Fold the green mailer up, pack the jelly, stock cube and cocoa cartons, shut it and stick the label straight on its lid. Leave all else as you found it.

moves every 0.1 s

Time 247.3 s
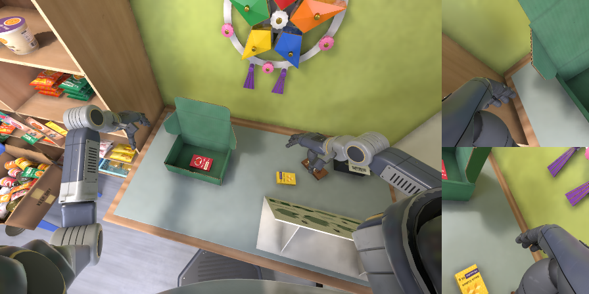C557 R571649337500600500452500588096t515488623i521605624m504606625r487607621l472605602e624579250 L427646359500600499475499403094t515508624i521399625m504399625r488399622l473399604e420623263 E494557

R499508496500475500500 L500500499
R498511496500471500500
R497514496500469500500
R497517496501468500500
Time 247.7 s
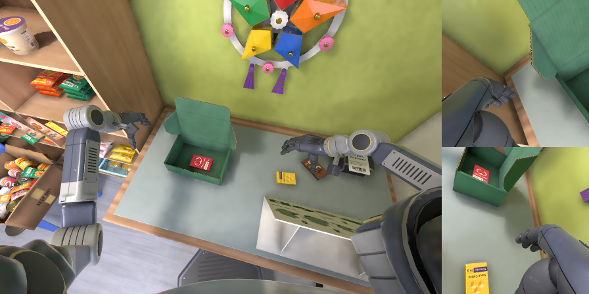C557 R570654335500600499421500561096t515488623i521605624m504606625r487607621l472605602e624578256 L427646359500600499475499403094t515508624i521399625m504399625r488399622l473399604e420623263 E494557

R498520495501468500500
R498521496500470500500
R497520497500474500500
R498514497500482500500e494506518
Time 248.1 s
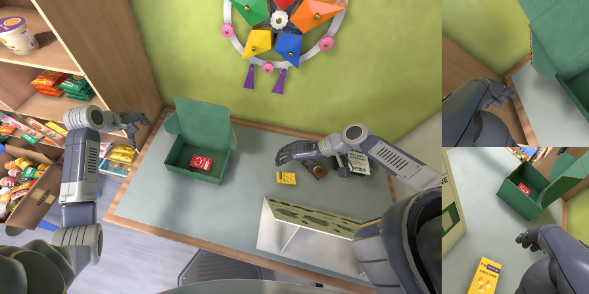C557 R569663334500600500402500521096t515488623i521605624m504606625r487607621l472605602e620587264 L427646359500600499475499403094t515508624i521399625m504399625r488399622l473399604e420623263 E494557

R499507498500490500500
R500503498
hold
hold
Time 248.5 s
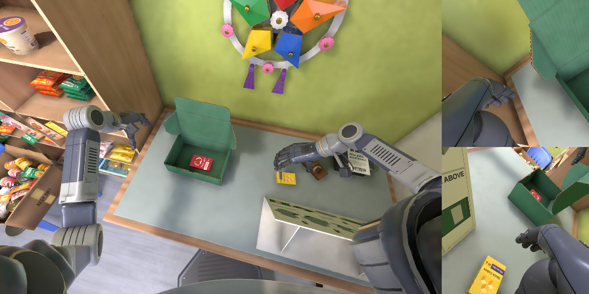C557 R569665334499600500401499512096t515488623i521605624m504606625r487607621l472605602e620587266 L427646359500600499475499403094t515508624i521399625m504399625r488399622l473399604e421623263 E494557

hold
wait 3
R500499500
R500499500500499499500
hold
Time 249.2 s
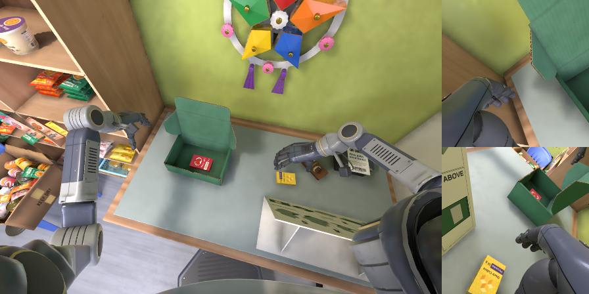C557 R569665334500600500401500511096t515488623i521605624m504606625r487607621l472605602e619587267 L427646359500600499475499403094t515508624i521399625m504399625r488399622l473399604e421623263 E494557

R500500498500500500500
hold
hold
hold
hold
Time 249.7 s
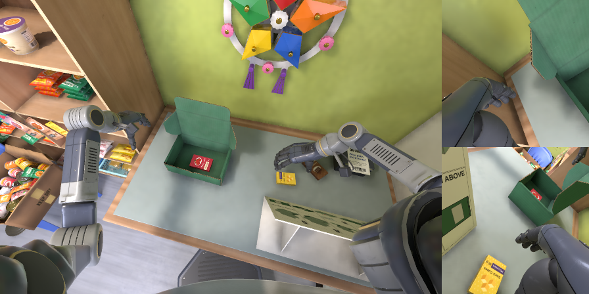C557 R569665334500600500401500511096t515488623i521605624m504606625r487607621l472605602e619587267 L427646359500600499475499403094t515508624i521399625m504399625r488399622l473399604e421623263 E494557

hold
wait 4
R500507500
R499516500
R499523500
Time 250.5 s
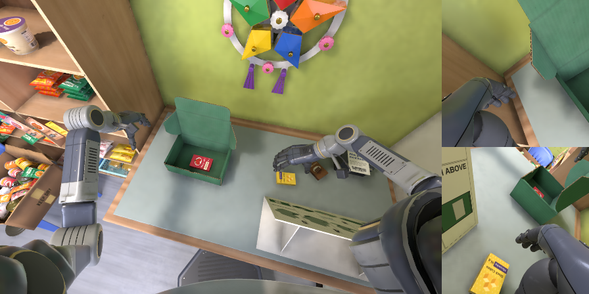C557 R569670334500600499401500511096t515488623i521605624m504606625r487607621l472605602e618589267 L427646359500600499475499403094t515508624i521399625m504399625r488399622l473399604e421623263 E494557

R499527500e492513507
R499526500499500500500
R499524499
R499521499499499500500
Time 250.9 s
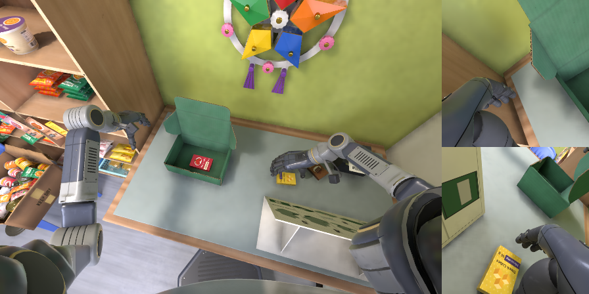C557 R569682334500600498401500511096t515488623i521605624m504606625r487607621l472605602e614595270 L427646359500600499475499403094t515508624i521399625m504399625r488399622l473399604e420623263 E494557

R500518499498499499500t500502501i500498501m500498500r500498500l500498501
R500512500
R500506500l500498501
Rl500500501
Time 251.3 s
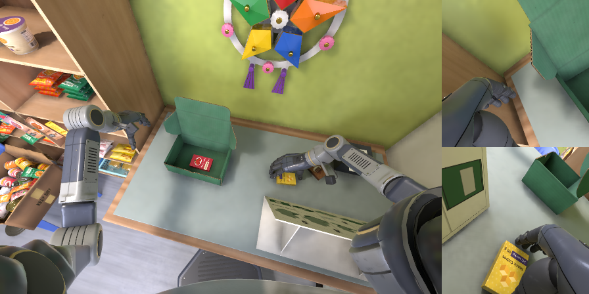C557 R569686335500600496401500510096t515490624i521603625m505604625r487605621l472602603e612598272 L427646359500600499475499403094t515508624i521399625m504399625r488399622l473399604e421623263 E494557

hold
hold
Rt500506501i500497500m500495500r500495500l500498501
Ri500497500r500494500l500497502
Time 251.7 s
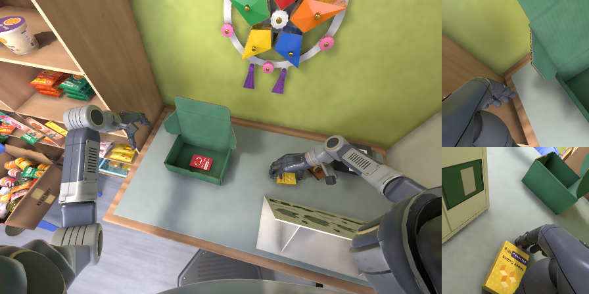C557 R569686335500600497401500510093t515493624i521599626m504603625r487602621l472600605e612598272 L427646359500600499475499403094t515508624i521399625m504399625r488399622l473399604e421623263 E494557

Rm500494500r500495500
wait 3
Rt500502500i501506498
Rt500509501i500503499m500496501
Rt501517502i500498501m500493501
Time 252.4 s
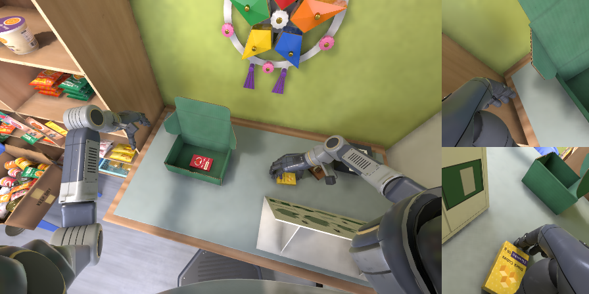C557 R569686335500600497401500510085t515499625i521597627m504601625r487598621l472598606e612598272 L427646359500600499475499403094t515508624i521399625m504399625r488399622l473399604e421623263 E494557

Rt501521501i500494501m500491501
Rt501517500r500497500l500498501
Ri500493501m500494500r500496500l500497501
Rt500513499i500491501m500494500r500496500l500497501
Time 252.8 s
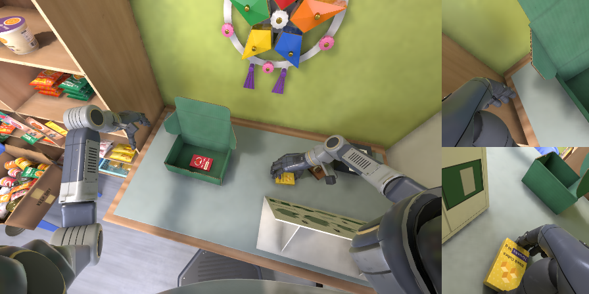C557 R569686335500600497401501510072t515509626i521596627m505595625r487596621l472596607e612598272 L427646359500600499475499403094t515508624i521399625m504399625r488399622l473399604e421623263 E494557

Rr500497500l500498501
Rt500514499
Ri500491500m500493500r500498500l500498501
hold
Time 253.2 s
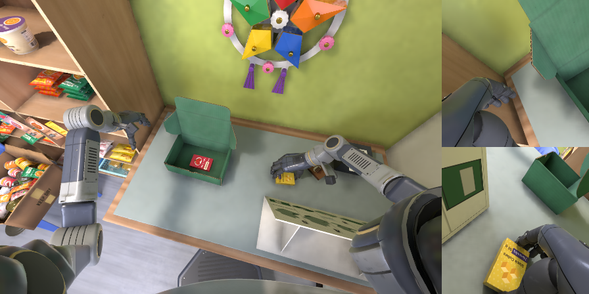C557 R569686335500600497401501510071t515509626i521594627m505595625r488593621l472594607e612598272 L427646359500600499475499403094t515508624i521399625m504399625r488399622l473399604e421623263 E494557

Rt501515498
hold
Rt501517498i499490500m500492500r500498500l500498501
Rt501518498i499488500m500490500r500496500l500497501
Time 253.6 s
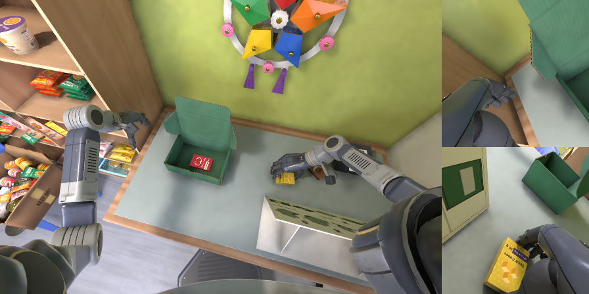C557 R569686335500600497401500510070t515509625i521594626m505594625r488591621l472592608e612598272 L427646359500600499475499403094t515508624i521399625m504399625r488399622l473399604e421623263 E494557

R500496498
R500488498
R500479499501500500500t501520498r500498500l500499500e509487498
R500472499e511484497
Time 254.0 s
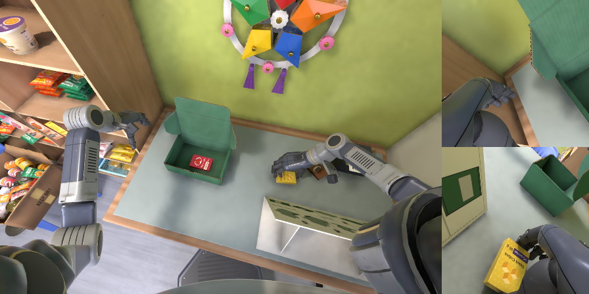C557 R569681334500600497401501510070t516508625i520593626m504593625r488588621l472589609e614595271 L427646359500600499475499403094t515508624i521399625m504399625r488399622l473399604e420623263 E494557

R500472499501500500500e509486496
R500476499e507489496
R500484499e505491498
R499493499500501500500
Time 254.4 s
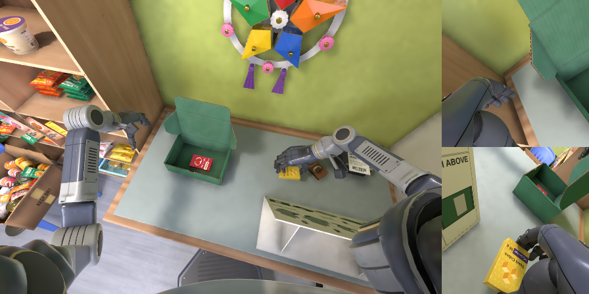C557 R569671334500600498401500510070t516508625i520593626m504593625r488587621l472589609e617590269 L427646359500600499475499403094t515508624i521399625m504399625r488399622l473399604e420623263 E494557

hold
hold
R495491498499502500500
R489481498498504500500
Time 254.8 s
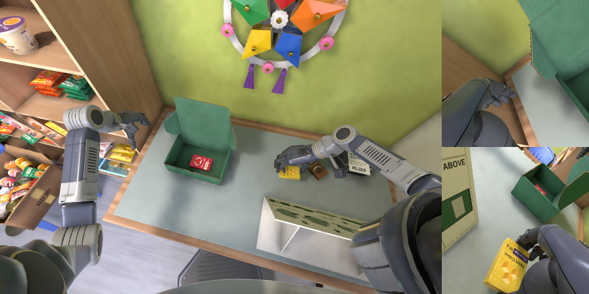C557 R568670334500600497401501513070t516508625i520593626m504593625r488587621l472589609e618589269 L427646359500600499475499403094t515508624i521399625m504399625r488399622l473399604e420623263 E494557

R480471498498506499500
R472464497497508498500e507477509
R465461496496509498500t499520498i500488501e506474515
R461462496495509498500e503475519
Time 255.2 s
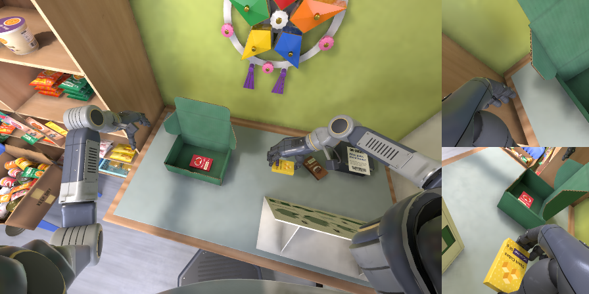C557 R557655333502600493403504523070t516508625i520593626m504593625r488587621l472589609e621580272 L427646359500600499475499403094t515508624i521399625m504399625r488399622l473399604e420623263 E494557

R457466496495509499500e498479524
R454469496496509499500e494479529
R451475495496509499500e490480534
R450481494495510499500e483483539
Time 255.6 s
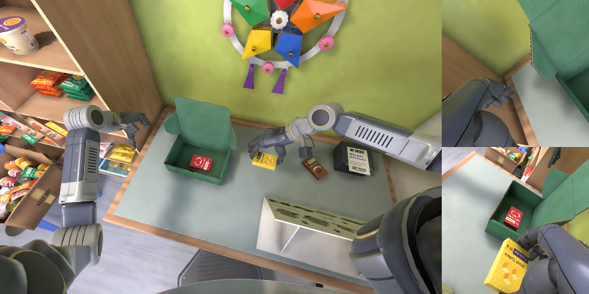C557 R537642332503599486407508536070t514508625i521593626m504593625r488587621l472589609e619570285 L427646359500600499475499403094t515508624i521399625m504399625r488399622l473399604e420623263 E494557

R448491494495511499500e476489542
R448503495495511498500
R454519495495511498500
R461532496495511499500t502520498
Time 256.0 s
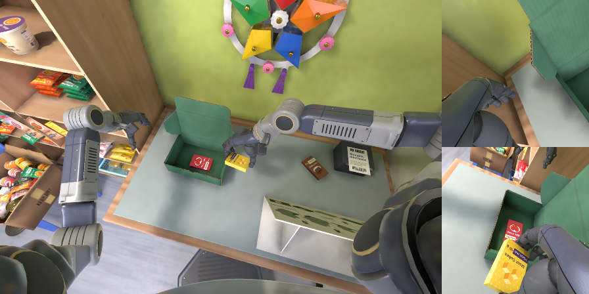C557 R515644329504597477414515549070t514508625i521593626m504593625r488587621l472589609e607569302 L427646359500600499475499403094t515508624i521399625m504399625r488399622l473399604e421623263 E494557

R472538497496509499500e474523519
R482537498498506499500e478522512
R489526499e485517506
R491514502501498500500e489510505
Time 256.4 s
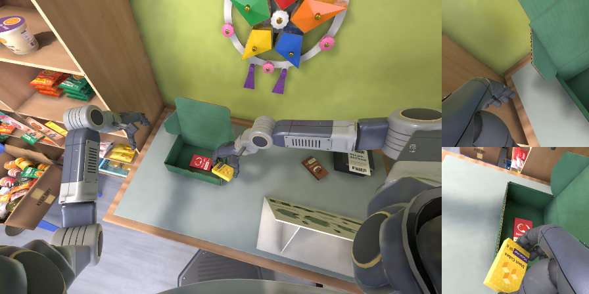C557 R506659329503596473419518556070t515508625i521593626m504593625r488587621l472589609e597578308 L427646359500600499475499403094t515508624i521399625m504399625r488399622l473399604e421623263 E494557

R487505508502492501500e484504510
R481500512503487501500
R476499516505485501500
R473500518506484502500
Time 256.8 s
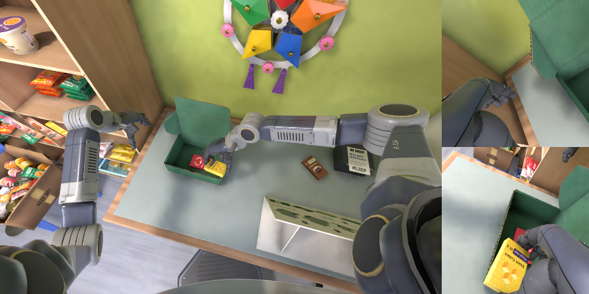C557 R498660334506597478411515542070t515508625i521593626m504593625r488587621l472589609e588580313 L427646359500600499475499403094t515508624i521399625m504399625r488399622l473399604e421623263 E494557

R472501522507484503500
R472502524509487503500
R476508524509493504500e475510506
R482516522509499504500
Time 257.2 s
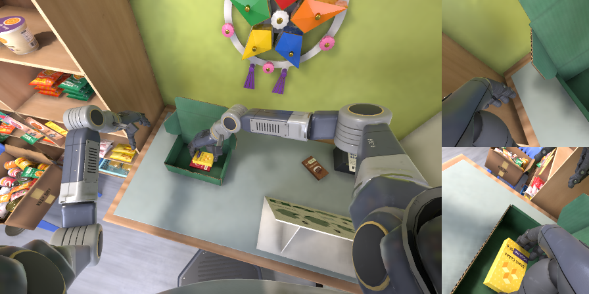C557 R486662345505599490404507526070t515508625i521593626m504593625r488587621l472589609e577584317 L427646359500600499475499403094t515508624i521399625m504399625r488399622l473399604e421623263 E494557

R489523517508503504500
R494527510507504502500
R498526504506504500500
R499523500504504498500e488506501
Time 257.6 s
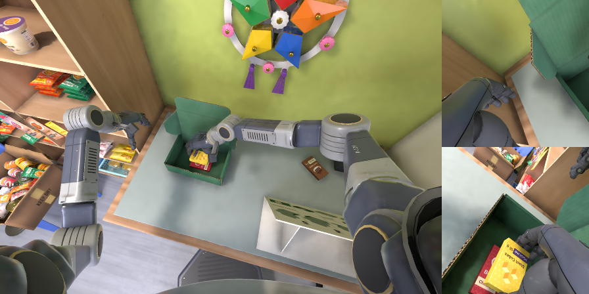C557 R482673351502600500405502531070t515508625i521593626m504593625r488587621l472589609e571590316 L427646359500600499475499403094t515508624i521399625m504399625r488399622l473399604e421623263 E494557

R500520499502503496500e487502502
R500516499502503496500e488503501
R501510498e493502500
Rt500515499i500491501m500493500e498501500
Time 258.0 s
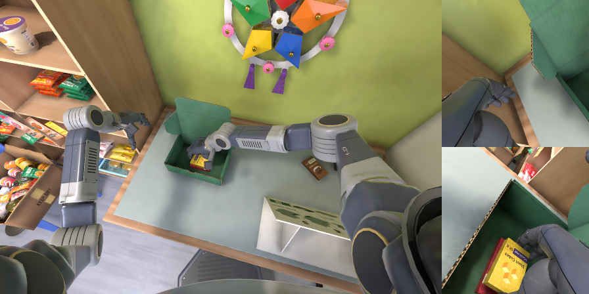C557 R482681351507600502406506535070t515508625i521593626m504593625r488587621l472589609e567591316 L427646359500600499475499403094t515508624i521399625m504399625r488399622l473399604e421623263 E494557

Rt500505500i500497500m500498500
R501500499t500499500i500501500m500501500r500501500l500501500
Rt500498500i500502500m500502500r500503500l500502500
Rt500497500i500503500m500504500r500504500l500503499
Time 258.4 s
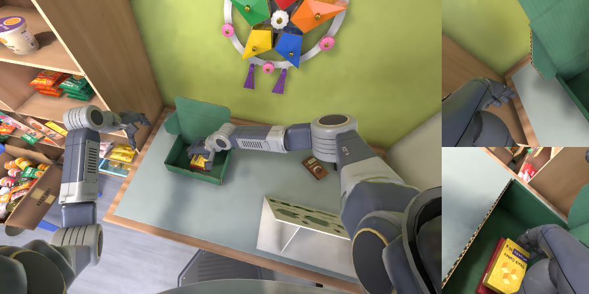C557 R482681352507600503406505535074t515506625i521595626m505594625r488588621l472590609e567591317 L427646359500600499475499403094t515508624i521399625m504399625r488399622l473399604e421623263 E494557

Rt500497500i500502501m500505500r500505500l500504499
Rt500491500i500506500m500506500r500509500l500508497
Ri500506499r500507500l500507497
Rt500492500i500507498r500506500l500506497
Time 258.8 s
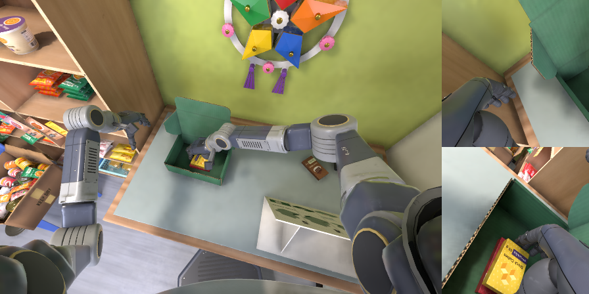C557 R482681351507600502406506535088t515498625i521602626m504600625r488597621l472597606e567591316 L427646359500600499475499403094t515508624i521399625m504399625r488399622l473399604e421623263 E494557

Ri500502499r500504500
Rt500497500i501500500
Ri500497501
hold
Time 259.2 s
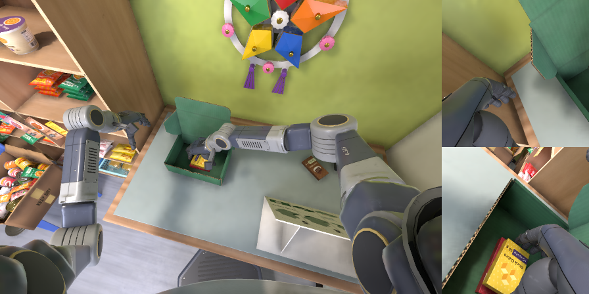C557 R482681351507600502406506535094t515493625i521602625m504601625r487601621l472598605e567591317 L427646359500600499475499403094t515508624i521399625m504399625r488399622l473399604e421623263 E494557

hold
hold
hold
R501499498
hold
